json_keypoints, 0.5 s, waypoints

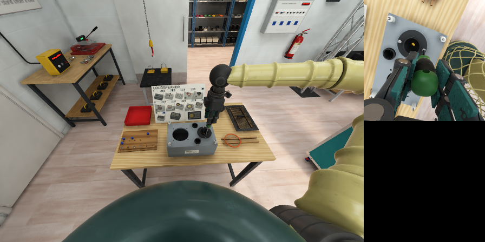R 551 -196 314, -1 0 -100, -100 -4 1, 31. Base. Head -5 48. Camera 129 -7 777, 67 -6 -74, -9 -100 0
{"arm": {"points": [552.2, -195.2, 434.5, 576.6, -194.9, 314.3, 526.1, -196.7, 314.6]}, "base": [0.0, 0.0, 0.000], "head": [-0.087, 0.838]}

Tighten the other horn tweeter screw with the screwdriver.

{"arm": {"points": [553.2, -195.6, 454.5, 563.2, -194.1, 334.5, 543.5, -197.9, 334.5]}, "head": [-0.086, 0.838]}
